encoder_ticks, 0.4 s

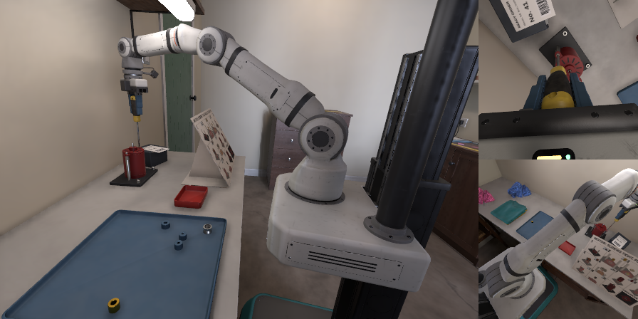R joints 14 52 43 0 85 99, 749 -175 1046, 0 0 -100, -92 39 1, 33. Torso joints 484. Base. Camera 156 613 1164, 19 -93 -31, -97 -22 6
2211,2644,2540,2049,3011,3170,33,484,0,0,2048

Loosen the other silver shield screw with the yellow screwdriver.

2211,2641,2544,2050,3009,3560,24,484,0,0,2048
